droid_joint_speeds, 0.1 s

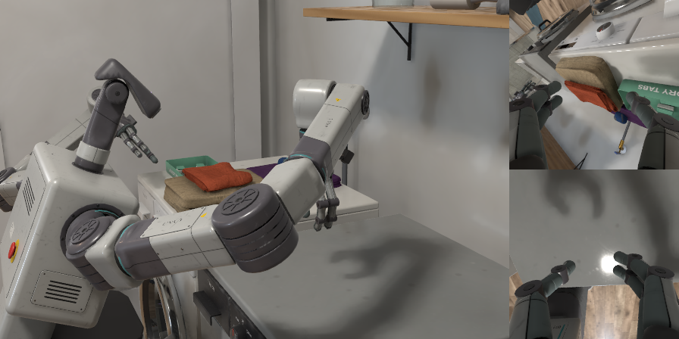R joints 147 57 -96 97 -69 109 -48, 560 -267 142, 0 0 -100, 0 -100 0, 55, tips 0 -36 145, 12 36 146, -12 36 147. L joints 147 124 -93 108 -51 97 67, 404 486 115, 42 -66 -62, 49 74 -46, 95, tips 0 56 146, 12 -55 147, -12 -55 147. Torso joints 61. Camera -7 -1327 578, 37 89 -27, 92 -39 -2

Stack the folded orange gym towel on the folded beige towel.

done
